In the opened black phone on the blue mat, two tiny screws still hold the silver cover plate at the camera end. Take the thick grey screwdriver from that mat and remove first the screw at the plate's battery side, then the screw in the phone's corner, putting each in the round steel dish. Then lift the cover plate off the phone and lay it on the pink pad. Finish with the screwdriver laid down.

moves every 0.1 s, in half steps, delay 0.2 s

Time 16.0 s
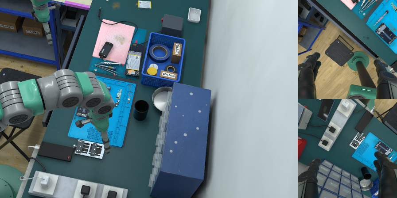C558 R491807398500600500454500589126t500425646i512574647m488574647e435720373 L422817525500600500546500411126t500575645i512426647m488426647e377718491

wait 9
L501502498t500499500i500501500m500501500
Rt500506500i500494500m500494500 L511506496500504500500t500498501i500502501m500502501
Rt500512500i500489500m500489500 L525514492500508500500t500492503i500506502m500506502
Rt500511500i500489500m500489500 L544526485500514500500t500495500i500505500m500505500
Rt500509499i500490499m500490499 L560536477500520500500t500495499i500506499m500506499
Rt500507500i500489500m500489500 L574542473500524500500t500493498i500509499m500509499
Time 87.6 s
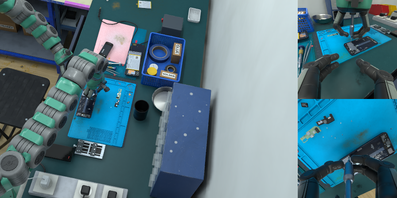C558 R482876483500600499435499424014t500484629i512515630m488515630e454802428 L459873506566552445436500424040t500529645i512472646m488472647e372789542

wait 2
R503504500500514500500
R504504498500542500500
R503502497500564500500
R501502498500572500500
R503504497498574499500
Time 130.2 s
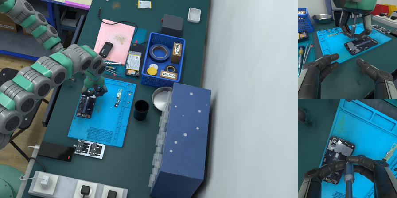C558 R480876482500600500596500528002t500490630i512507630m488511631e444776440 L459873506566552445436500424040t500529645i512472646m488472647e372789542

R504506495499442502500
R504506495500442500500
R504506495500442500500
R505506497499440502500
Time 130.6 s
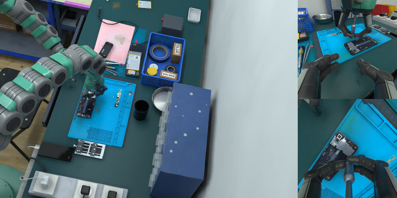C558 R480876481500600499579501561002t500490630i512507630m488511631e444776439 L459873506566552445436500424040t500529645i512472646m488472647e372789542

R504506498499440502500
R504506498500442500500
R504506498500442500500
R504506498500442500500
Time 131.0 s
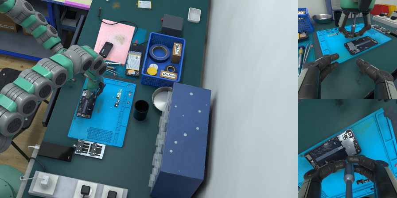C558 R481876481500600499547501588002t500490630i512507630m488511631e445777439 L459873506566552445436500424040t500529645i512472646m488472647e372789542

R504506498500442500500
R506506499500442500500
R504504501499440502500
R504504501499440502500
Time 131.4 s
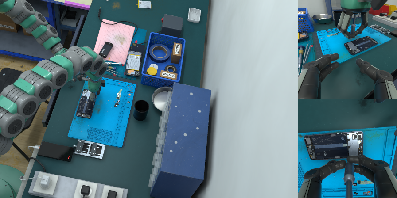C558 R481876481500600499513501599002t500490630i512507630m488511631e445777438 L459873506566551445436500424040t500529645i512472646m488472647e372789542

R504504501500442500500
R504504501500442500500
R504504501500442500500
R504504501500442500500
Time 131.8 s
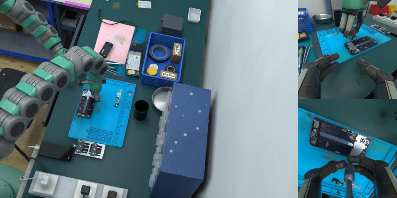C558 R482876481500600499471501596002t500490630i512507630m488511631e446779437 L459873506566552445436500424040t500529645i512472646m488472647e372789542

R503504503500440500500
R503504503502440501500
R503504503502442501500
R502504501500442500500
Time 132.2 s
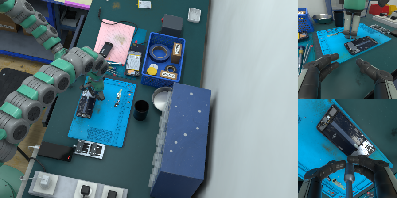C558 R482876481501600499431501572002t500490630i512507630m488511631e447781435 L459873506566552445436500424040t500529645i512472646m488472647e372789542

R500504503500440500500
R502504504500440500500
R500504503502442501500
R500502503502446501500
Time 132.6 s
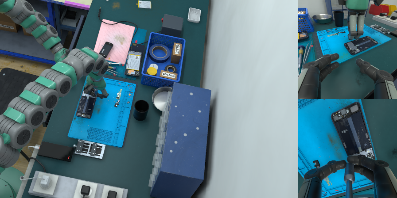C558 R483876482501600499407502537002t500490630i512507630m488511631e449785433 L459873506566552445436500424040t500529645i512472646m488472647e372789542

R499502502500464500500
R500502500
hold
hold
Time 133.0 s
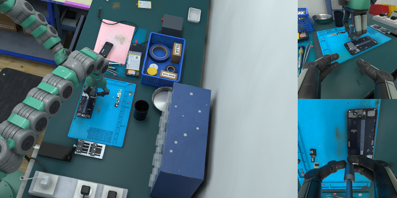C558 R483876482501600499401501513002t500490630i512507630m488511631e450787431 L459873506566552445436500424040t500529645i512472646m488472647e372789542

hold
hold
R500500500
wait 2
Rt500502498i500498499
hold
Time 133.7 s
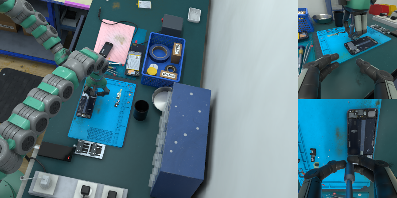C558 R483876482501600499401501513002t500490630i512507630m488511631e450788431 L459873506566552445436500424040t500529645i512472646m488472647e372789542

R500498500
hold
hold
R500498500
hold
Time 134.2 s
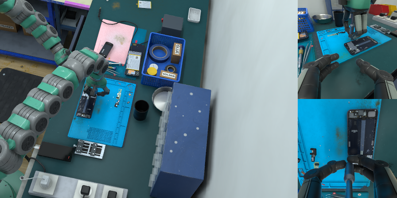C558 R483875482501600499401501513002t500490630i512507630m488511631e450788431 L459873506566552445436500424040t500529645i512472646m488472647e372789542

R500496500
R500496500
R500494500
R500494500
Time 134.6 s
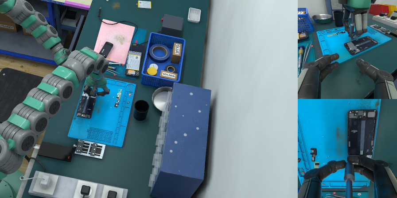C558 R483875482501600499401501513002t500490630i512507630m488511631e450787431 L459873506566552445436500424040t500529645i512472646m488472647e372789542

hold
R500498500
hold
hold
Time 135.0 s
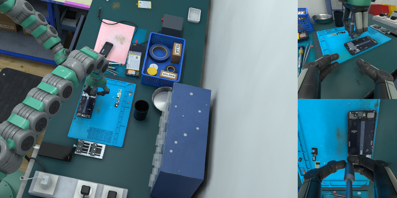C558 R483874482501600499401501513002t500490630i512507630m488511631e450787431 L459873506566552445436500424040t500529645i512472646m488472647e372789542

hold
hold
hold
hold
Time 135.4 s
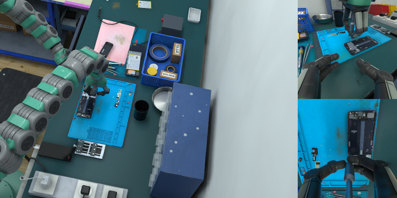C558 R483874482501600499401501513002t500490630i512507630m488511631e450787431 L459873506566552445436500424040t500529645i512472646m488472647e372789542

hold
hold
hold
hold
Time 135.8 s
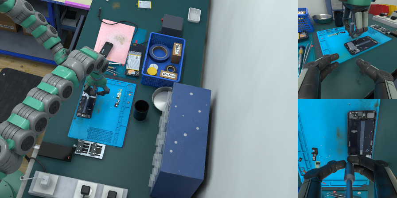C558 R483874482501600499401501513002t500490630i512507630m488511631e450787431 L459873506566552445436500424040t500529645i512472646m488472647e372789542

hold
hold
hold
hold
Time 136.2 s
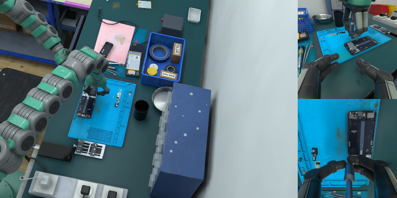C558 R483874482501600499401501513002t500490630i512507630m488511631e450787431 L459873506566552445436500424040t500529645i512472646m488472647e372789542

hold
hold
hold
hold
